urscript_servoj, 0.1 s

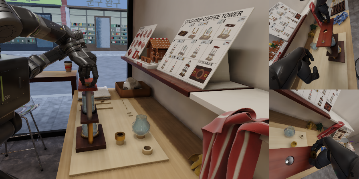R joints 137 15 -102 105 94 -91 106, 436 -13 1093, -1 -1 -100, 93 -36 0, 27, tips 15 24 125, 23 67 126, 5 66 125, -11 43 56, -22 42 51. L joints 145 77 -106 126 108 -74 18, 362 254 1093, 0 0 -100, -82 57 0, 11, tips 17 -28 107, 17 -65 108, 7 -43 74, -10 -40 66, -22 -39 59. Torso joints 236. Base. Camera 642 -771 1281, 0 96 -27, 100 1 2
servoj([2.3946, 0.2558, -1.7845, 1.8303, 1.6372, -1.5845, 1.8485]) # right
rq_move(184) # right
set_thumb([0.015, 0.024, 0.125]) # right
set_index([0.023, 0.067, 0.126]) # right
set_middle([0.005, 0.066, 0.125]) # right
set_ring([-0.011, 0.043, 0.056]) # right
set_little([-0.022, 0.042, 0.051]) # right
servoj([2.5377, 1.3428, -1.8525, 2.2062, 1.8849, -1.2926, 0.3067]) # left
rq_move(226) # left
set_thumb([0.017, -0.028, 0.107]) # left
set_index([0.017, -0.065, 0.108]) # left
set_middle([0.007, -0.043, 0.074]) # left
set_ring([-0.010, -0.040, 0.066]) # left
set_little([-0.022, -0.039, 0.059]) # left
set_torso([0.236])
set_base([0.000, 0.000, 0.0000])

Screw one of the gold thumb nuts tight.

servoj([2.3311, 0.4272, -1.7175, 1.9341, 1.5534, -1.3557, 1.3997]) # right
rq_move(164) # right
set_thumb([0.014, 0.020, 0.125]) # right
set_index([0.023, 0.072, 0.126]) # right
set_middle([0.005, 0.072, 0.125]) # right
set_ring([-0.011, 0.043, 0.057]) # right
set_little([-0.022, 0.042, 0.052]) # right
servoj([2.5399, 1.3421, -1.8509, 2.2048, 1.8867, -1.2951, 0.3064]) # left
rq_move(225) # left
set_thumb([0.017, -0.028, 0.106]) # left
set_little([-0.021, -0.039, 0.059]) # left
set_base([0.000, 0.000, -0.0005])
